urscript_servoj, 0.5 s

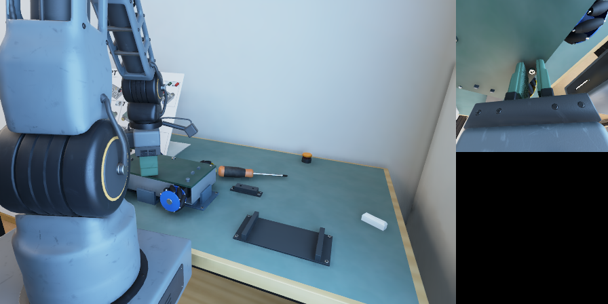R joints -14 7 137 0 35 72, 355 72 84, 1 1 -100, -86 -52 -1, 17. Torso joints 516. Base. Camera -190 -256 362, 91 23 -35, 26 -97 3
servoj([-0.2368, 0.1289, 2.3941, 0.0086, 0.6059, 1.2594])
rq_move(209)
set_torso([0.516])
set_base([0.000, 0.000, 0.0000])

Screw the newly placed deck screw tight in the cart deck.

servoj([-0.2346, 0.1345, 2.3868, 0.0212, 0.6199, 0.0670])
set_base([0.000, 0.000, 0.0001])
